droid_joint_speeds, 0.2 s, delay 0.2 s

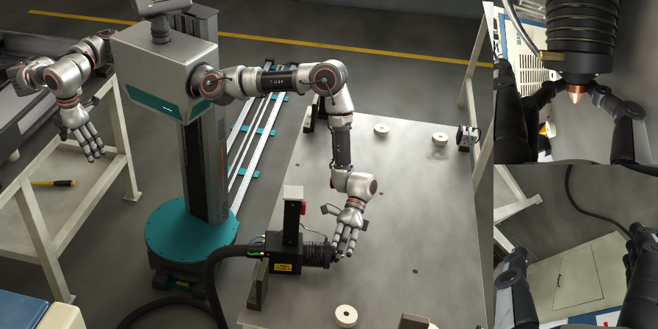R joints 95 0 -65 93 96 -114 5, 508 75 282, 0 0 -100, 0 100 0, 126, tips 0 -75 145, 23 74 147, 0 74 147, -23 74 147. L joints 41 118 -113 98 74 45 31, 249 833 51, 87 16 -47, -42 -26 -87, 18, tips 0 20 144, 23 -85 142, 0 -16 147, -23 -84 143. Torso joints 603. Base. Camera 1212 1202 1210, -63 -45 -63, -58 81 0

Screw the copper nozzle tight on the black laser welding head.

[0.00, 0.00, 0.00, 0.00, 0.00, 0.00, 0.00, 0.00, 0.000, 0.000, 0.000, 0.000, 0.000, 0.000, 0.000, 0.000, 0.000, 0.000, 0.000, 0.000, -0.32, 0.05, 0.24, -0.02, -0.30, -0.17, 0.46, 0.84, 0.000, 0.020, 0.005, 0.000, 0.000, 0.005, 0.000, -0.040, 0.015, 0.000, 0.003, 0.006, 0.000, 0.000, 0.000, 0.00]
